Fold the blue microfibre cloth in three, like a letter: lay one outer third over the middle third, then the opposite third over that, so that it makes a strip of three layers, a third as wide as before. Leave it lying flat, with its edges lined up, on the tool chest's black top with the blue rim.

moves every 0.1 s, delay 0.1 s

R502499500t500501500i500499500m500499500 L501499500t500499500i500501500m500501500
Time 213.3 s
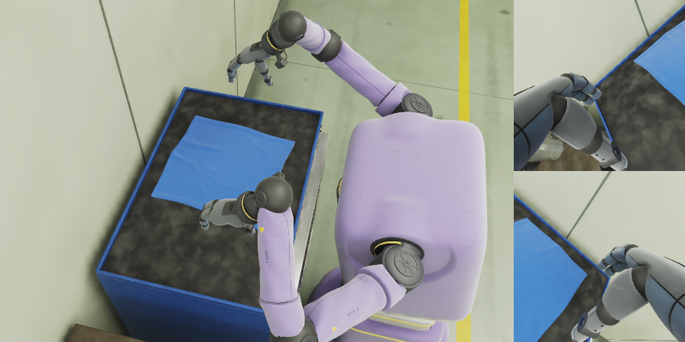C553 R498734503500600500403500525083t517489604i526592607m507592607e553739544 L485739392500600500597500475082t517511604i526408607m507408607e519748334

R506503498t500511501i500488500m500488500 L503501506t500489501i500512500m500512500
R512508495500501501500e504502507 L507505514500501501500e500497501
R518515493500502502500t500514501i500489500m500489500e503500506 L510511523500502501500t500486501i500511500m500511500e502494500
R524521490500503502500t500513500i500489500m500489500 L514515529501502502500t500487500i500511500m500511500e503492500
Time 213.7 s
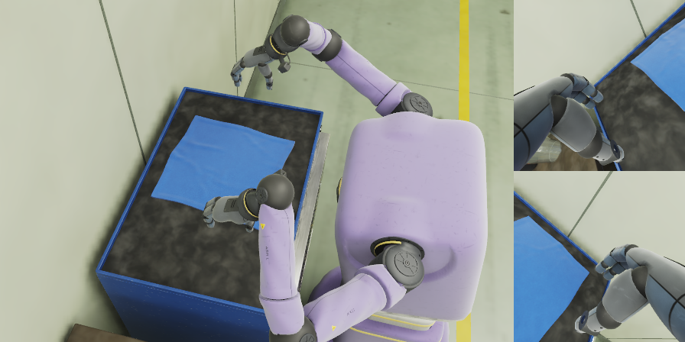C553 R502738500499600500404499527064t517501606i526580607m507580607e555740546 L487742397499600500596500474063t517499606i526420607m507420607e520747334

R525529489500503501500t500512500i500488500m500488500e518495519 L515521533501503502500t500488500i500512500m500512500e502492503
R525533489500503501500t500504500i500497500m500499500e526485520 L516525536501503501500t500496500i500503500m500501500e500490505
R526535490500503501500t501513499i500492499m500496499e523488516 L517528536501503501500t500487499i500508499m500504499e494495510
R523541490500502501500t500503500i500496500e517493512 L513533534500503501500t500497500i500504500e488504515
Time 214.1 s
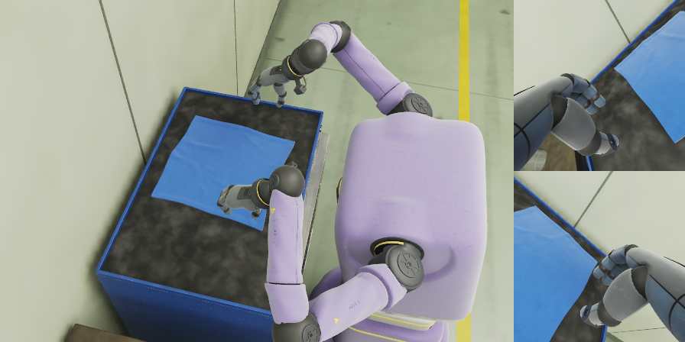C553 R513753495497600501405497531044t517512606i526572607m507572607e563737554 L494753412497600501595503470043t517488606i526428607m507428607e520743337

R520542491500502501500t501512498i500489498m500493499e511496507 L510537532500502501500t501488498i500511498m500507499
R519541491500502501500t499496500i500499500m500499500 L511539530501502501500t500504500i500501500m500501500
R517537491 L511538525501502501500
R515533493500501500500 L510534520
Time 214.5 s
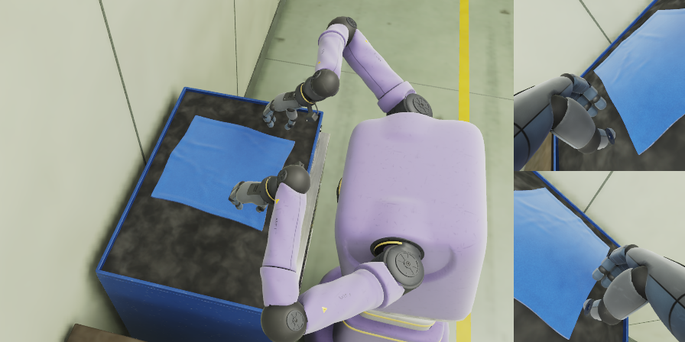C553 R520769492495600501406495533034t517517605i526566606m507566606e565737556 L497768424496600501594504467033t517483605i526434606m507434606e515746342

R512528495 L509528514501501501500
R509522497t500499500 L506522508
R505513497 L504513503
hold
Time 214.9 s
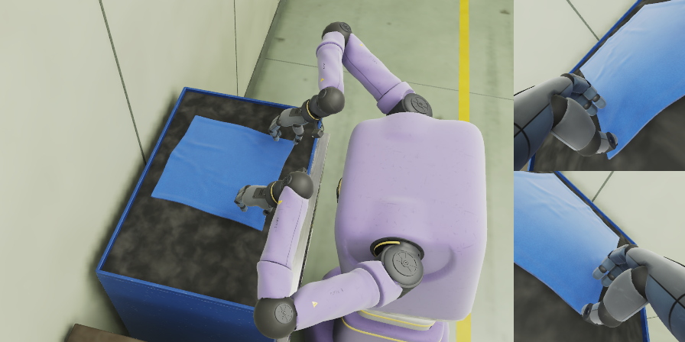C553 R524781490495600501406495534040t516513605i526568606m507568606e562742556 L500780430495600502594505466039t517487605i526432606m507432606e511752347

R502499499
hold
hold
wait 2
R501498500
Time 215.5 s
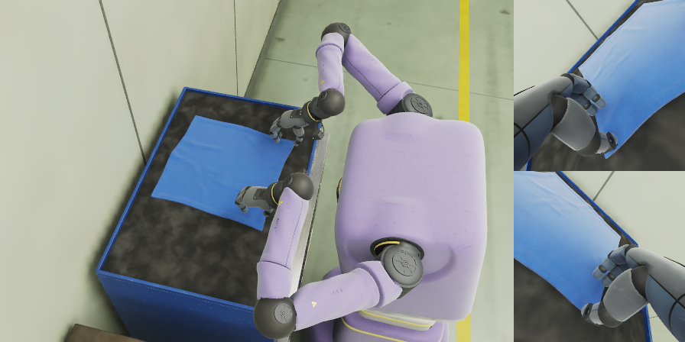C553 R524781490495600501406495534040t516513605i526568606m507568606e562742556 L500780430495600502594505466039t517488605i526432606m507432606e511752347

L502498500
hold
L501498500
hold
R502500499 L502501499
R501507499 L507508496
R501514499500501501500 L510515494499500500500
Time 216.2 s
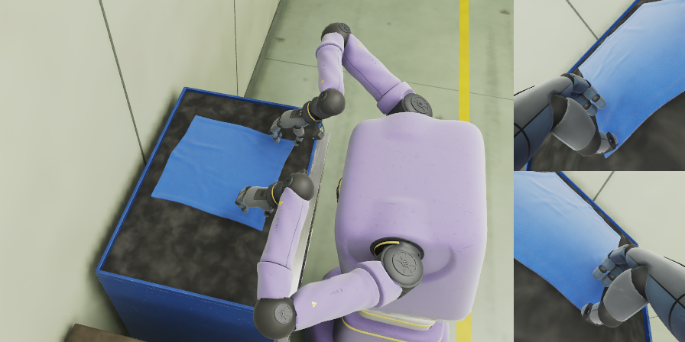C553 R524782490495600502406495534040t516513605i526568606m507568606e562743556 L501782429495600502594505466039t517488605i526432606m507432606e511753346

R501514500 L507514496
R501509500 L503509499
R501506500 L501506500
R501504500 L501504500
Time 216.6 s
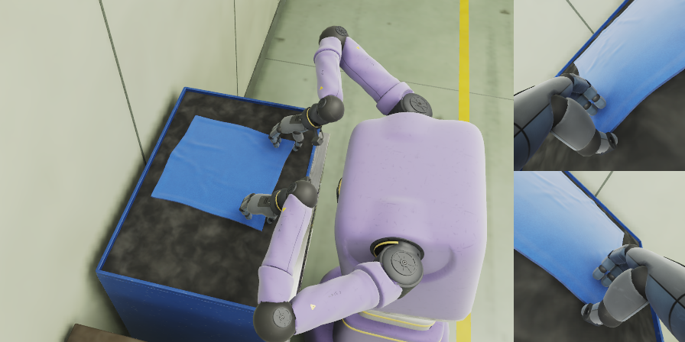C553 R524787490495600501406494535040t516513605i526568606m507568606e561746556 L503787428495600501594505466039t517488605i526432606m507432606e511755345

R501502500 L501502500
R500503500i500499500m500499500 L500502500t500499500i500501500m500501500
R499502500t501505500i500497500m500498500 L499502500t500495500i500503500m500502500
R497502501t501511499i500493499m500497500 L497502501t501489499i500507499m500503500
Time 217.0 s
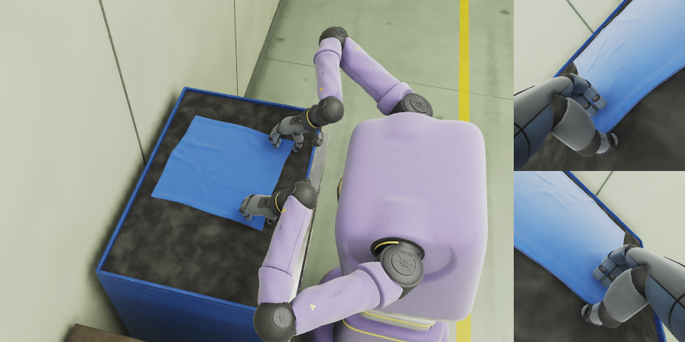C553 R524788490495600501406495535039t516512605i526567606m507567606e561746556 L503787428495600501594505466039t517488605i526433606m507433606e511756345

R496502502t502517498i500490498m500495499 L496502502t501483498i500510498m500505499
R496502502t502519497i500489497m500494499 L495502502t501486498m500504499
R496501502t501515497i500489497m500495499 L496501501t501485497i500511498m500505500
R497500502t501510498i500490498m500496500 L497501501t501489497i500510498m500504500
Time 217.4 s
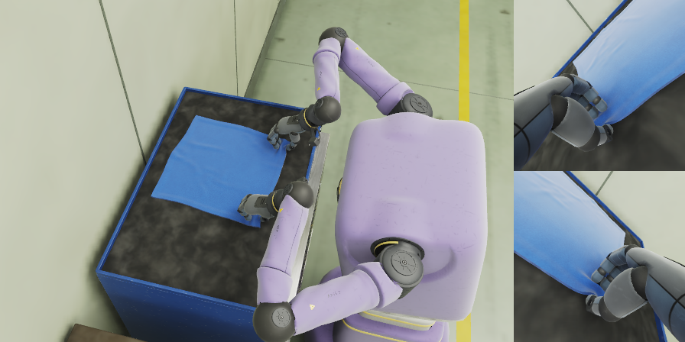C553 R522788490495600501406495535012t518530603i526558604m507558604e561747556 L500788429495600501594505466015t518472603i526441605m507441605e511756346

R497500502t500507498i500491498m500497500 L497500501t500491498i500509498m500504500
R497500501t500505499i500492499m500497501 L497501501t500494498i500508498m500503500
R497501501t500505499i500493499m500498501 L497501501t500495499i500508498m500502500
R497501502t500506498i500493498m500498500 L497501501t500495499m500502501
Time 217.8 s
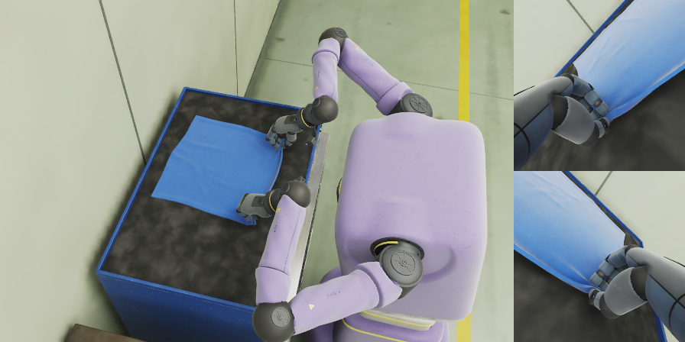C553 R520788491494600502406494535003t518534603i526552604m507552604e561747557 L499788429495600501594505466001t518465602i526448604m507448604e511757346

Rt500508498i500493498m500498500 L498502501t500494499i500507499m500501501
R500502501i500493498m500498500 Lt500493498i500507498m500502500
Ri500493498m500498500 Lt500492498i500507498m500502500
Rt500509497i500492498m500497500 Li500507498m500502500
Lt500492497i500508498
Rt500510496i500492497 Lt500491497m500503500
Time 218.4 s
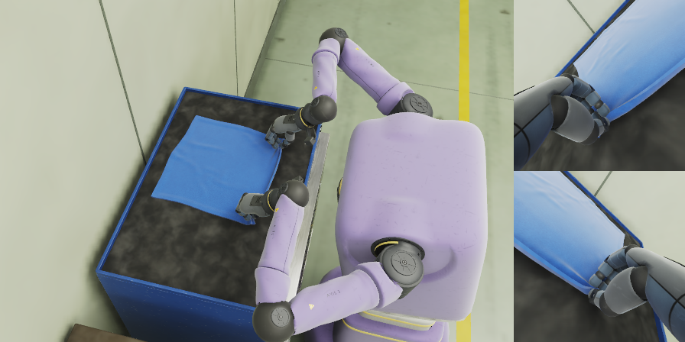C553 R519788491494600501406494535001t518534603i526550605m507550605e561747557 L498788430495600501594505466000t518465603i526450605m507450605e511757346

R500501500500500498500i500491497m500497499 L501501500499500498500i500508497
R500494500499500495500 L500495501498500495500t500490496i500508497m500503499
R498487501497500492500t500511496m500497499 L498487502497500492500i500509496m500504499
R495480502496500488500m500496499 L495480503496500488500t501490496
R492477503495500485500i500491496 L492476504495500486500i500507497
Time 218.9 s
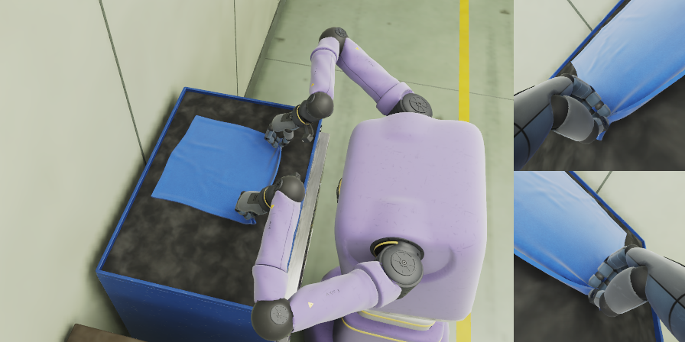C553 R518785492503600499406503535000t518534604i526550605m507550605e561746557 L497785430504600498594496466000t517461602i526453604m507453604e510754349

R487478504494500484500t501512496 L488478506494501485500
R502501500501500502500 L502501500500500501500t499504503i500500502m500500502
Ri500491496m500496499 Li500501502m500501502
L507503496
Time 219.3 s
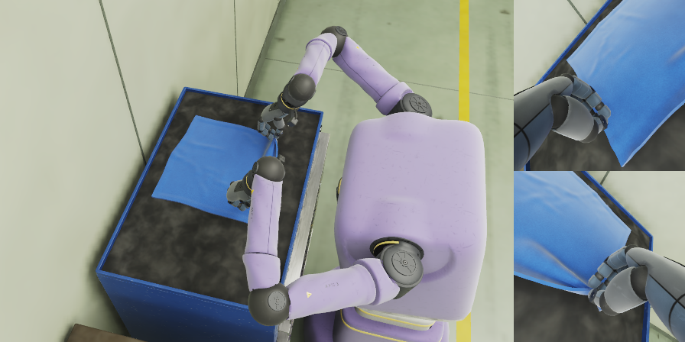C553 R517782492512599497407512534000t518534604i526550605m507550605e561745556 L496782431513599494593486466000t517463604i526453606m507453606e509753351

L501498500501500501500t500501500m500500501
Rt501513495i500490495m500495498 Lt501492497i500506497m500503498
R501499499 L501499500t502486495i500510495m500505498
Lt502485494i500510494m500505497
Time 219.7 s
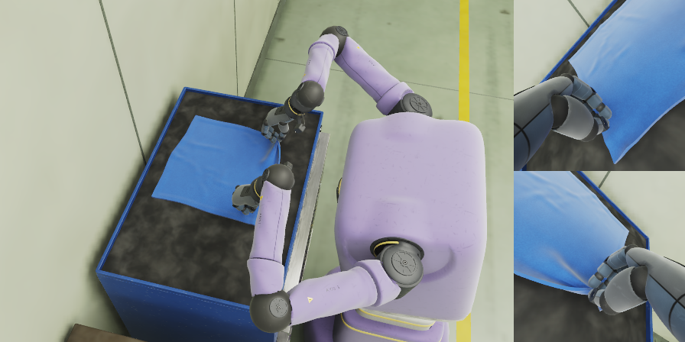C553 R517782492511599497407511535000t518534604i526550606m507550606e561745556 L496781431511599496593488466000t517463604i526455606m507455606e509753350

L506499498501500504500t501494497i500504497m500499499
L513500497503500508500t500512502i500489501m500490501
L517500497504500510500t500523502i500482501m500479501
L517501497504501510500t500526502i500478501m500482501
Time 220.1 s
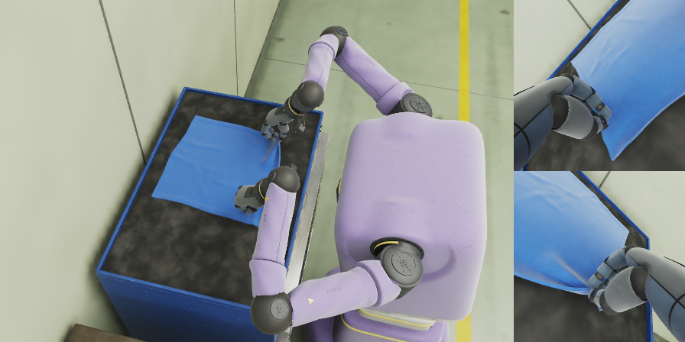C553 R517782492511599497407511535000t518535604i526550606m507550606e561745556 L498782430505600498594494466000t517463604i526452606m507452606e510753349

L512501498502501507500t500520500i500484500m500487500
Lm500492500
Lm500496500
Lm500498500
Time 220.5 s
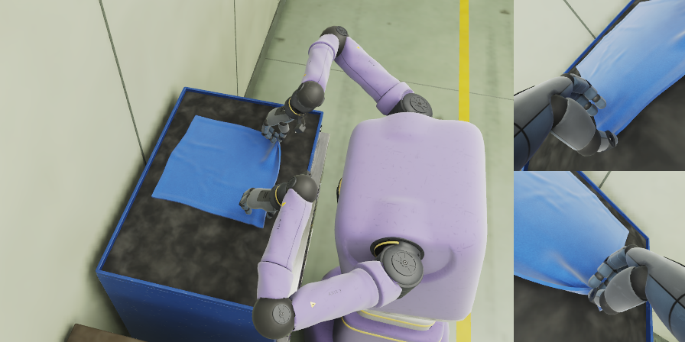C553 R517782492510599497407511535000t518535604i526550606m507550606e561745556 L503782430495600501594505466042t517489605i526431607m507431607e511754347

hold
L501503500
L501508500500499500500
L501510500
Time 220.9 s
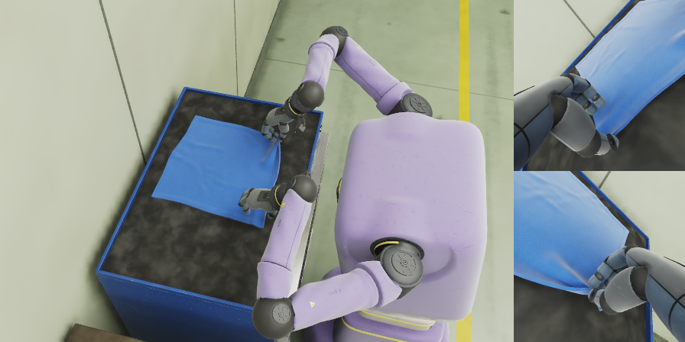C553 R517782492510599497407511535000t518535604i526550606m507550606e561745556 L503783430495600501594505466045t517490605i526430607m507430607e511754347

L502509500
L502507500
L501504499
L500503499
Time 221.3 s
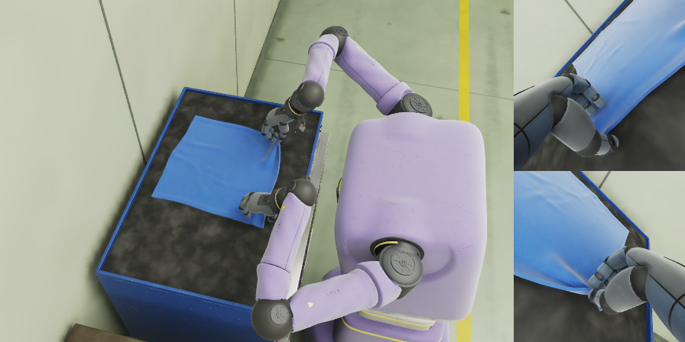C553 R517782492511599497407511535000t518535604i526550606m507550606e561745556 L503787430495600501594505466045t517490605i526430607m507430607e510756347

L500503500t500495500i500504500m500504500
L499503501t500495500i500503500m500501500
L497503501t500489500i500506499m500503500
L496502501t501483498i500509498m500504499
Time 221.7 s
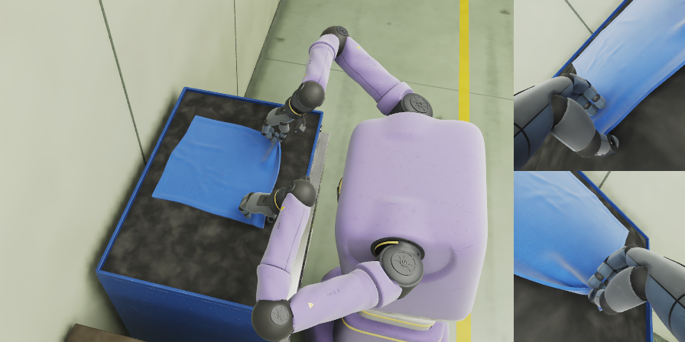C553 R518782492510599497407511535000t518535604i526550606m507550606e561745556 L502787430496600501594505466041t517490605i526433606m507433606e510757347

L495502501500500500500t501482498i500510498m500505499
L496502502t501483496i500511497m500506499
L496501501t501488497i500510498m500505500
L497501501t500491498i500509498m500504500
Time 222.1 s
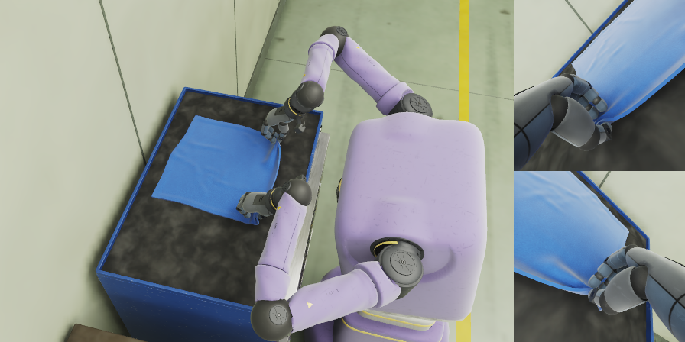C553 R517782492511599497407511535000t518535604i526550606m507550606e561745556 L499788431496600502594505466011t518469602i526442604m507442604e510757348

L497501501t500494499i500508498m500503500
L496501502t500495499i500507498m500502500
L496501502t500495499i500507499m500502501
L498502501t500495499i500507499m500502501
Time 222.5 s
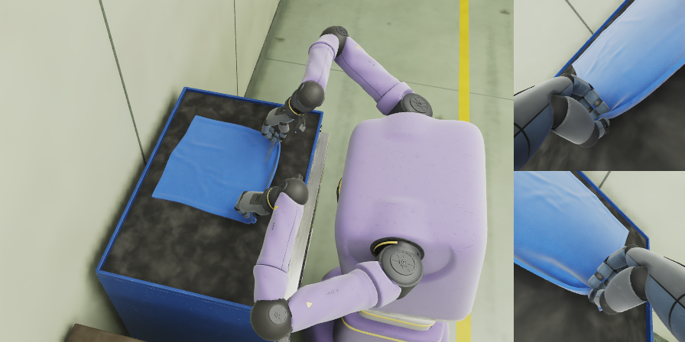C553 R517782492510599497407511535000t518535604i526550606m507550606e561745556 L498788431495600502594505466002t518465602i526447604m507447604e510758348

Lt500494499
Lt500493498i500507498m500502500
Lt500492498i500508498m500503500
Li500508497
Lt500491497i500508497
R501498500499500499500 Li500509497m500504499
R498498501498500495500 L500497500498500496500
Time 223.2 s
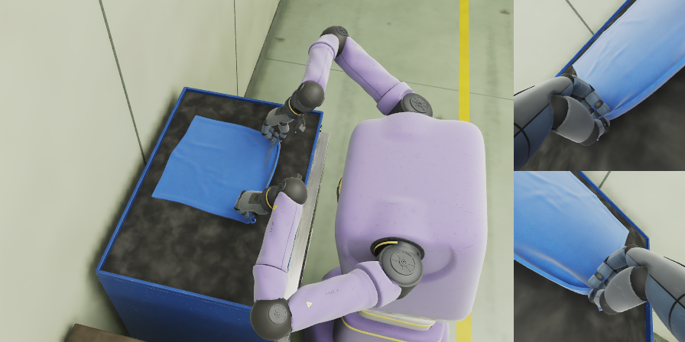C553 R517782492511599497407511535000t518535604i526550606m507550606e561745556 L497788432495600502594505466001t518465603i526449605m507449605e510758348

R495497502496500491500 L499489500497500493500
R492495502495500488500 L496482501496500489500t501490496
R490492504495500488500 L493477503495500486500t501489496i500509496m500504499
R486489506495500488500i500490496 L489478504494500485500
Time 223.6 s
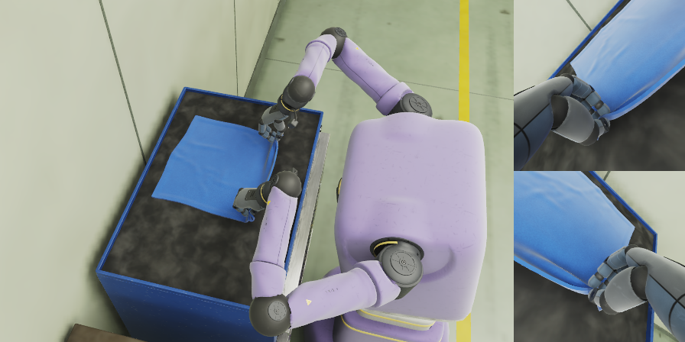C553 R515780492522597492409524534000t518534604i526549606m507549606e560746556 L496784432505600498594494466000t518466603i526450605m507450605e509755350

R483487508495500488500 L485480506494500485500
R481487507496499488500 L480484507495500484500i500509496
R478489507496499487500e488494484 L476487508495500484500m500504499e496489526
R476494507496500488500e488491482 L475492508494500485500t501488496e498485528
